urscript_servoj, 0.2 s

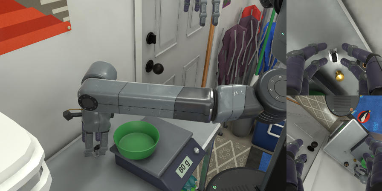R joints -5 138 28 120 -40 80 130, 426 -152 384, 0 0 -100, 0 100 0, 151, tips 22 -87 176, 22 87 176, -22 87 176, -22 -87 176. L joints 68 15 -56 40 -121 78 -66, 843 95 49, 18 -12 -98, 10 -99 14, 34, tips 22 27 176, 22 -27 176, -22 -27 176, -22 27 176. Torso joints 756. Camera 780 714 636, -14 -82 -55, -99 17 0
servoj([-0.0941, 2.4163, 0.4901, 2.0866, -0.6954, 1.3970, 2.2717]) # right
rq_move(0) # right
set_thumb([0.022, -0.087, 0.176]) # right
set_index([0.022, 0.087, 0.176]) # right
set_middle([-0.022, 0.087, 0.176]) # right
set_ring([-0.022, -0.087, 0.176]) # right
servoj([1.1949, 0.2644, -0.9707, 0.6992, -2.1200, 1.3683, -1.1436]) # left
rq_move(197) # left
set_thumb([0.022, 0.027, 0.176]) # left
set_index([0.022, -0.027, 0.176]) # left
set_middle([-0.022, -0.027, 0.176]) # left
set_ring([-0.022, 0.027, 0.176]) # left
set_torso([0.756])

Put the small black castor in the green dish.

servoj([-0.0944, 2.4097, 0.4839, 2.0849, -0.6998, 1.3984, 2.2667]) # right
servoj([1.1864, 0.2489, -0.9764, 0.6683, -2.1247, 1.3401, -1.1541]) # left
rq_move(210) # left
set_thumb([0.022, 0.022, 0.176]) # left
set_index([0.022, -0.023, 0.176]) # left
set_middle([-0.022, -0.023, 0.176]) # left
set_ring([-0.022, 0.023, 0.176]) # left
